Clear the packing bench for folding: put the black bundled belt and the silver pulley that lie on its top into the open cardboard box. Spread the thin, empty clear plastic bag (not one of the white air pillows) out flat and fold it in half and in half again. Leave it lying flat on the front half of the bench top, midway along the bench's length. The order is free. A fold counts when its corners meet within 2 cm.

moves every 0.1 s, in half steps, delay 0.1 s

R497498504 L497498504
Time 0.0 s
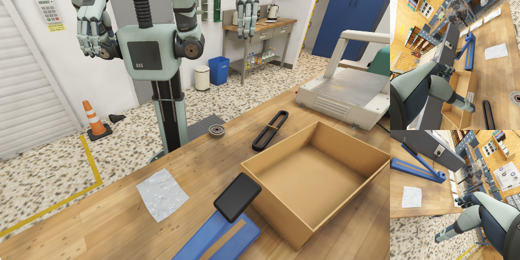C538 R439529378499600500487500401081t513490603i518589604m503590605r489590602e397484451 L531526393499600501513499599080t513510603i518411604m503411605r489410602e486479451

R497504504 L497504504
R497518504e501520497 L497516504e501518497
R497534502e501538497 L498532501e502536499
R497546502e499546498 L498546501e501546497
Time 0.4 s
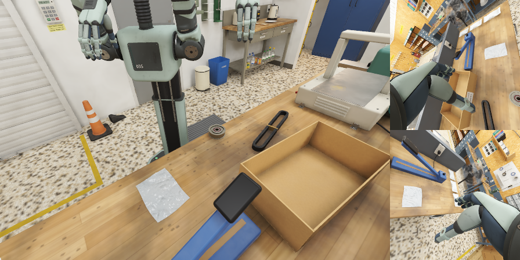C538 R438532378499600501487500401081t513490603i518589604m503590605r489590602e396485451 L531529393499600501513499599080t513510603i518411604m503411605r489410602e485480451

R499550503e498544497 L499550503e497544495
R499546503e499542498 L497544504e498542497
R497540504e499542498 L497538504e499540498
R497538504e501542497 L497538504e499540498
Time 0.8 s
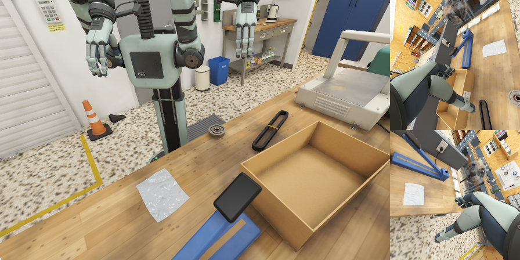C538 R439542378499600501487501401081t513490603i518589604m503590605r489590602e396495451 L531539393499600501513499599080t513510603i518411604m503411605r489410602e485490451

R497532504e504540500 L497532504e503540501
R497516502e507532505 L497516502e505530504
hold
hold
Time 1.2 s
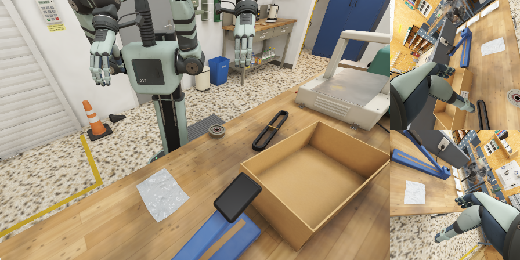C538 R438548378499600501487500401081t513490603i518589604m503590605r489590602e397503451 L531545393499600501513499599080t513510603i518411604m503411605r489410602e485498451

hold
hold
L514512508500492500500t500499500i500501500m500501500r500501500
R499500503 L530528513500482500500t500496501i500504501m500504500r500504500e497502495
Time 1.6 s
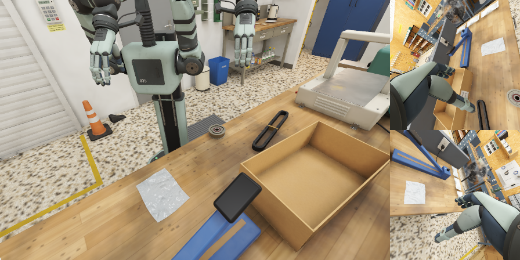C538 R438548378499600501487500401081t513490603i518589604m503590605r489590602e397503452 L531545393499600501513499599080t513510603i518411604m503411605r489410602e486498451

L547542519500472500500i500505501m500505500r500505500
L557550523499466498500t500494501i500507501m500505500r500505500
L562554525499462498500t500495500m500505500r500505500
L562554525499462498500t500494501i500502500m500501500r500504500
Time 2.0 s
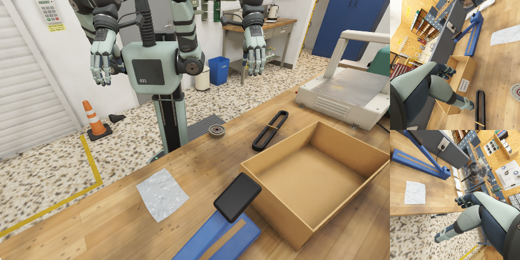C538 R439548378499600501487500401081t513490603i518589604m503590605r489590602e397503452 L542555397499600500491500600075t513505605i518418606m503416605r490416602e485499449

L565556526500462500500t500484501i500507501m500504500
L565556526500462500500t500499500i500499500m500501500
L564556524499462498500t500493500i500504500m500503500
L562554525499462498500t500507499i500497499m500501500
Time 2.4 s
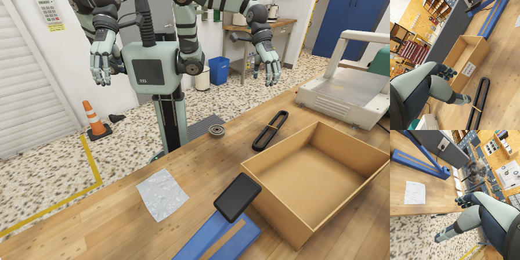C538 R439548378499600501487500401081t513490603i518589604m503590605r489590602e397503452 L557567402499600500463500593063t513496605i518421606m503419605r490419602e489500442

L562554525500462500500
L562556525500464500500e537522456
L561558523499462498500
L557560521501464497500
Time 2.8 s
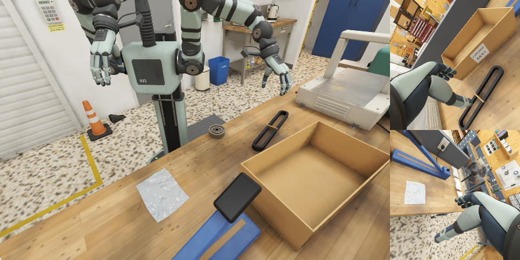C538 R438548378499600501487500401081t513490603i518589604m503590605r489590602e397503452 L571580407499600500438500579068t513501605i518420605m503420605r490419602e496504435

L545566518500470500500t500501500
L534572515500478500500e544524473
L522580511499488498500e546526476
L510586506
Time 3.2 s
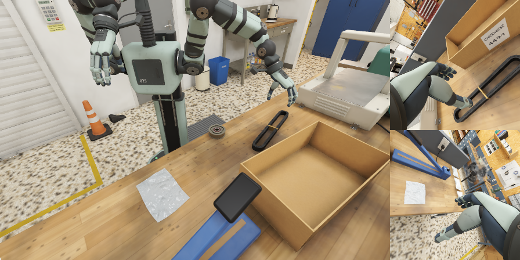C538 R439548378499600501487500401081t513490603i518589604m503590605r489590602e397503452 L580595410500600500424500565069t513502605i518420605m503420605r490419602e505509427

L502588503
L498584501
L498568501
L498548501
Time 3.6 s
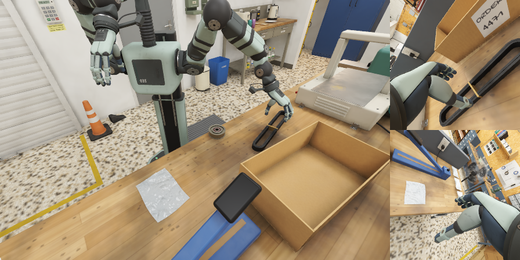C538 R439548378499600501487500401081t513490603i518589604m503590605r489590602e397503452 L581614411500600500423500564070t513502605i518420605m503420605r490419602e516517422

L497524502
hold
hold
L499496503
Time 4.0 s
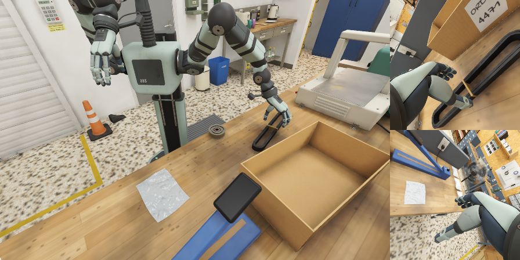C538 R438548378499600501487500401081t513490603i518589604m503590605r489590602e396503452 L581619411500600500423500564070t513502605i518420605m503420605r490419602e519520420

hold
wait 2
L497496504
hold
hold
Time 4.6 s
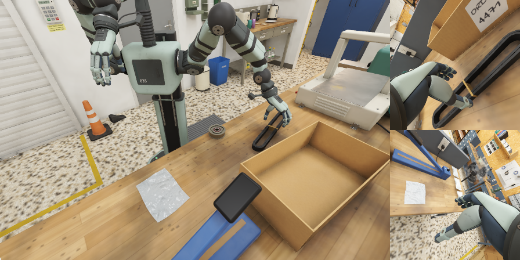C538 R439548378499600501487500401081t513490603i518589604m503590605r489590602e397503452 L581619411500600500423500564070t513502605i518420605m503420605r490419602e519520420

hold
L497516502
L497534502
L497540502
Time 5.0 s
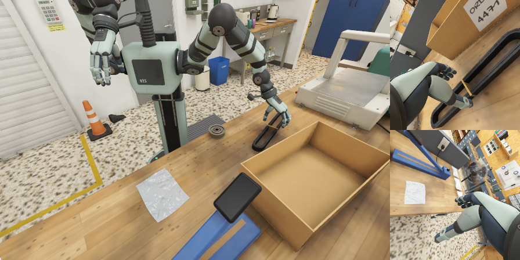C538 R438548378499600501487500401081t513490603i518589604m503590605r489590602e397503452 L581621411500600500423501564070t513502605i518420605m503420605r490419602e520521420

L496534500500498500500
L497518502
L497504504
hold
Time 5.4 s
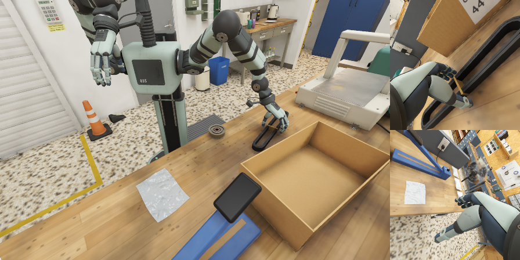C538 R439548378499600501487501401081t513490603i518589604m503590605r489590602e397503452 L581627411500600500423500564070t513502605i518420605m503420605r490419602e523525418

Lt500498500i500502500m500502500r500502500
Lt500495500i500505500m500505500r500505500
Li500505500m500505500r500505500
Lt500496500i500505500m500505500r500505500
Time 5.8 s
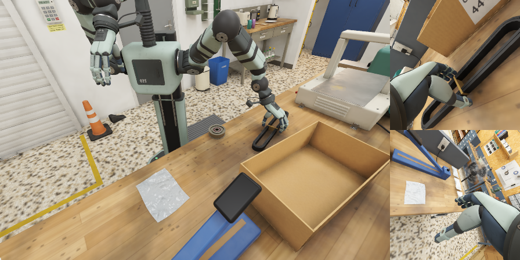C538 R439548378499600501487500401081t513490603i518589604m503590605r489590602e397503452 L580627411500600500423500564063t513499605i518423605m503423605r490422602e523525418

Lt500496500i500505500m500505500r500505500
Lt500496500i500505500m500505500r500505500
Lt500496500i500505500m500505500r500505500
L498498501t500496500i500505500m500505500r500505500
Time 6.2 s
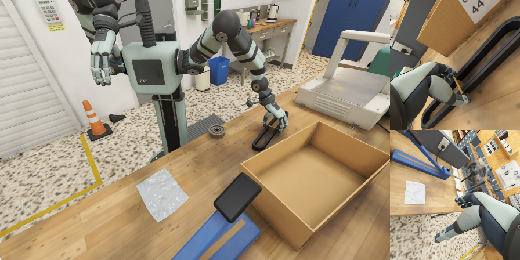C538 R438548378499600501487500401081t513490603i518589604m503590605r489590602e397503452 L580627411500600500423500564053t513494605i518429605m504429605r490428602e523525418

Lt500496500i500505500m500505500r500505500
Lt500496500i500505500m500505500r500505500
Lt500499500i500501500m499500500r500505500
Lt500489499i500505499m500502499r500503500
Lt501477497i500510499m500505499
Lt502470493i500515497m500508498r500504499
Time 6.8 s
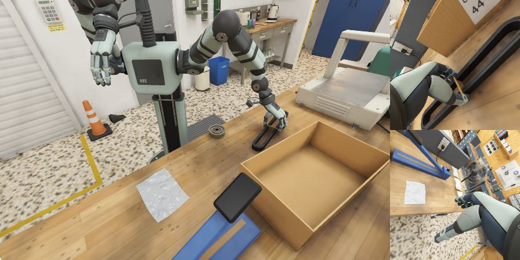C538 R439548378499600501487500401081t513490603i518589604m503590605r489590602e397503452 L580627411500600500423500564045t513491605i518434605m503433605r490434602e523525418

Lt502472494
Lt502471493i499518497m500511498
hold
Lr500504500
Lm501509498
L497494504
L497474504
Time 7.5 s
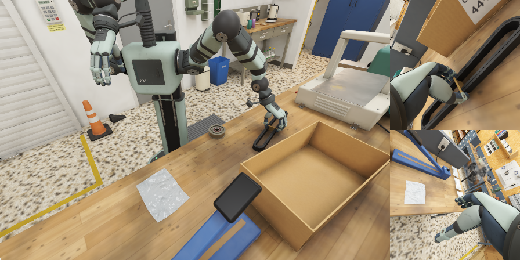C538 R439548378499600501487500401081t513490603i518589604m503590605r489590602e397503452 L580627411500600500423500564040t513488605i517435605m503435605r489435602e523525418

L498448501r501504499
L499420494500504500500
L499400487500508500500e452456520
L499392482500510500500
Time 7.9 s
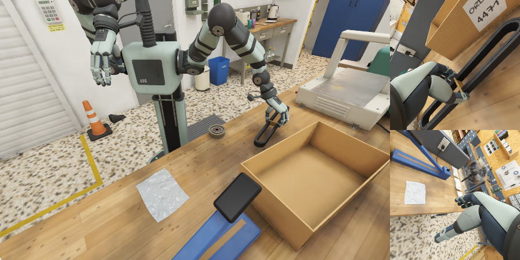C538 R439548378499600501487500401081t513490603i518589604m503590605r489590602e396503452 L581617410500600500424500565040t513488605i517435605m503435605r490435602e518519420

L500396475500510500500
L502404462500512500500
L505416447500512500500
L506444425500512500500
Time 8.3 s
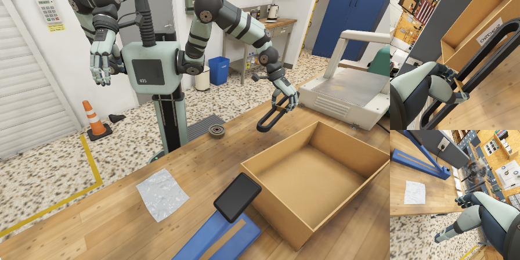C538 R438548378499600501487500401081t513490603i518589604m503590605r489590602e397503452 L581596403500600500429500571040t513488605i517436605m503435605r490435602e508511426

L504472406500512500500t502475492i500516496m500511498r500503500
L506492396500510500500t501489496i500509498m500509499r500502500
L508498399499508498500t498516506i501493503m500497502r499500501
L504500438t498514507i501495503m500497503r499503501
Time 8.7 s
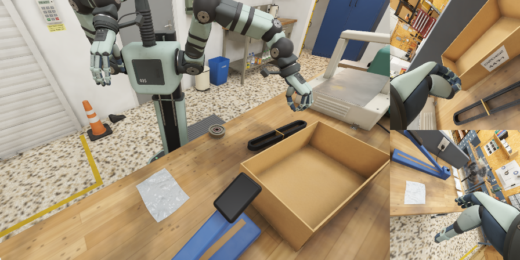C538 R439548378499600501487500401081t513490603i518589604m503590605r489590602e397503452 L583588384500600500435500576000t515460598i517452603m504448603r490439601e508513424

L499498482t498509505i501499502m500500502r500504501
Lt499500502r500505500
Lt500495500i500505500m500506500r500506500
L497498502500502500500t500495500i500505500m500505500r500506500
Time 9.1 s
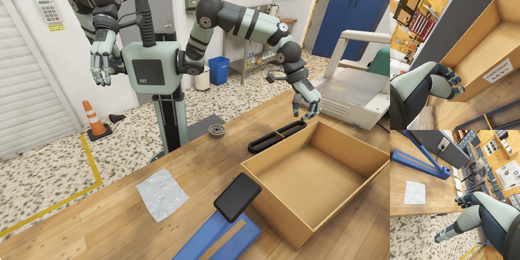C538 R439548378499600501487500401081t513490603i518589604m503590605r489590602e396503452 L583588376500600500437500577010t512472604i518450605m504447605r490443602e510515422

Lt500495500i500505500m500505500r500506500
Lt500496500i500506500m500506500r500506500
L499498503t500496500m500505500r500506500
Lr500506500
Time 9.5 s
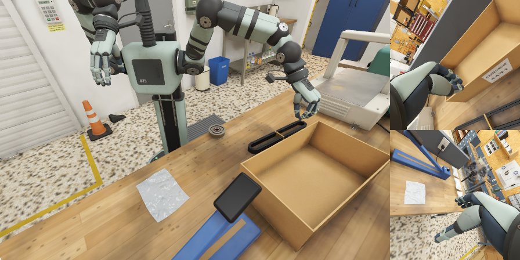C538 R439548378499600501487501401081t513490603i518589604m503590605r489590602e397503452 L583588376500600500437500578000t513466605i518455606m504453606r489450602e510515422

Lt501490496i499507497m500502498r500506500
L497498520500504500500t501496498i499501499m500496500r499499501
L497498540500508500500t500516501i501482502m499480502r499486502
L500502569500516500500t500534501i501471501m500471501r499468501
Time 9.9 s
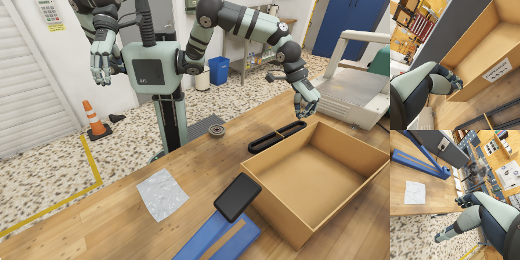C538 R438548378499600501487500401081t513490603i518589604m503590605r489590602e396503452 L583588377500600500438500579000t512463604i518457606m504456605r489456603e510515422

L499508592500522500500t500536500i500470500m500471500r500467499
L499526583500520500500t500525499i499477498r501477497
L498550558500512500500m500489499
L498568529m500495499
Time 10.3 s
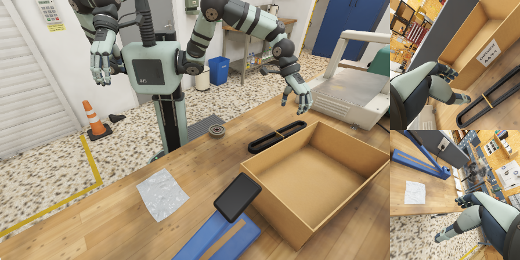C538 R439548379499600500487500401081t513490603i518589604m503590605r489590602e396503452 L583591393501600500449500586060t512497605i518425607m504424606r489422603e515511428

L499574510
L499576503500500500500
L499576503
L497564504
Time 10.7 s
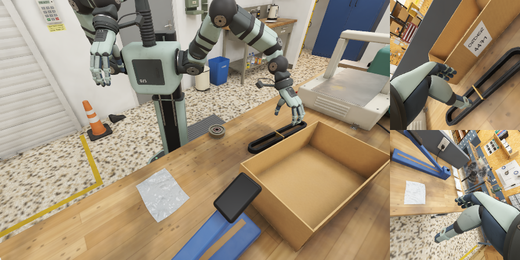C538 R438548378499600501487501401081t513490603i518589604m503590605r489590602e397503452 L583607397500600500451500587070t512502605i517420606m503419605r489419602e522516426

L497548504
L498526501
L498508501
hold
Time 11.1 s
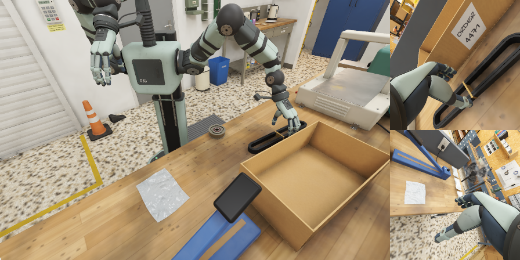C538 R439548378499600501487500401081t513490603i518589604m503590605r489590602e396503452 L583618397500600500451500587070t512502605i517420606m503419605r489419602e527522423

hold
L497518504e509516491
L498536505e517528486
L501544506
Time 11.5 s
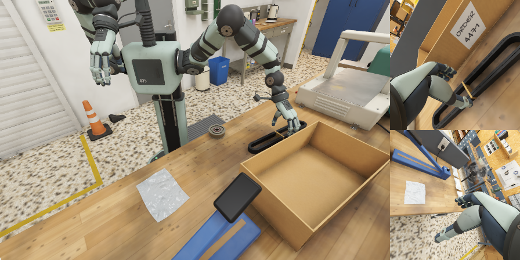C538 R438548378499600501487500401081t513490603i518589604m503590605r489590602e396503452 L583620397500600500451500587070t512502605i517420606m503419605r489419602e527523422

L501538506500498500500
L500522504
hold
hold
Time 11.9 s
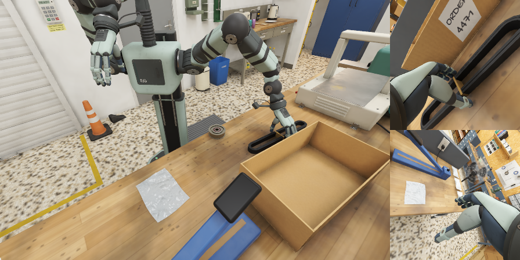C538 R439548378499600501487501401081t513490603i518589604m503590605r489590602e396503452 L584628398500600500450500587070t512502605i517420606m503419605r489419602e531528420

Lt500499500i500501500m500502500r500502500
Lt500496500i500504500m500505500r500506500
Lm500505500
Lt500496500i500504500m500505500r500506500
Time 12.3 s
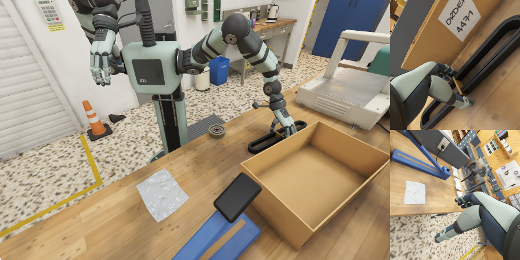C538 R438548378499600501487500401081t513490603i518589604m503590605r489590602e396503452 L584628398500600500450500587067t512500605i517421606m503421605r489421602e531528420

L497498504t500496500i500504500m500505500r500505500
Li500504500m500505500r500506500
Lt500496500i500504500m500505500r500505500
Lt500496500i500504500m500505500r500505500
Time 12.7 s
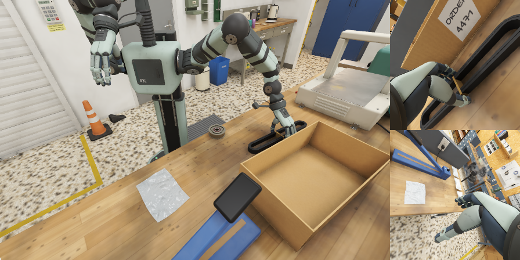C538 R439548378499600501487500401081t513490603i518589604m503590605r489590602e396503452 L584628398500600500450500587056t512496605i517426606m504427605r489428602e531528420

Li500504500m500505500r500505500
Lt500496500i500504500m500505500r500505500
Lt500496500i500504500m500505500r500499500
Lt500501500i500505500m499500500r500499500
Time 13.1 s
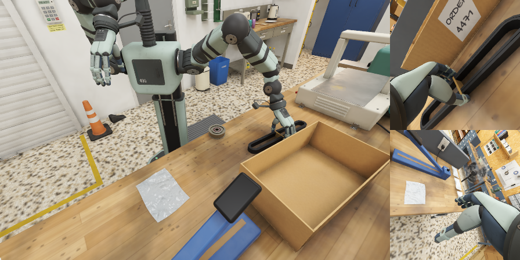C538 R439548378499600501487500401081t513490603i518589604m503590605r489590602e396503452 L584628398500600500450500587047t512492605i517432606m504433605r489434602e531528420

Li500505500m500499500
Lt500499500i500501500m500501500
Lt501487499i500505499m500505499r500502500
Lt502476496i500511498m500508498r500503500
Lt502470494i500515497m500509498r501504500
Li500515497r501504500
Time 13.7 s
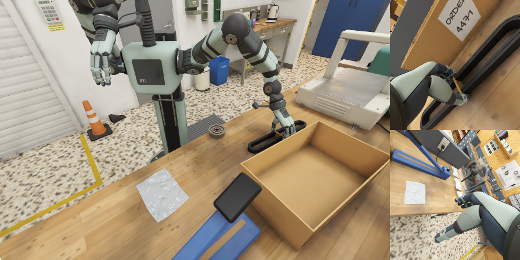C538 R439548378499600501487500401081t513490603i518589604m503590605r489590602e396503452 L584628398500600500450500587044t513491605i517435605m503434605r489433602e531528420

Lt502471493i500518496m500512497r500504499
Lr500505499
hold
Lm501510498
hold
hold
L497496502
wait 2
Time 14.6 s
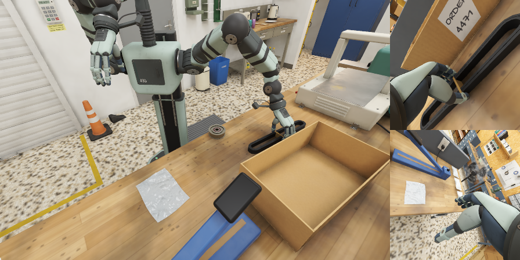C538 R439548378499600501487500401081t513490603i518589604m503590605r489590602e396503452 L583628398500600500450500587040t513489605i518436605m504436605r490435602e531528420

hold
L499472503
L499444503
L497416502
L495396503
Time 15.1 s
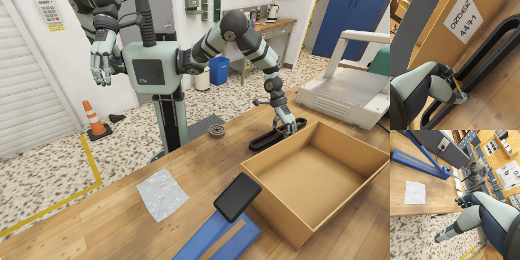C538 R439548378499600501487501401081t513490603i518589604m503590605r489590602e396503452 L584622398500600500450500587040t514489605i518436605m504436605r490435602e528525421

L497386504
L498390501
L501402477500498500500t500471492
L501418449
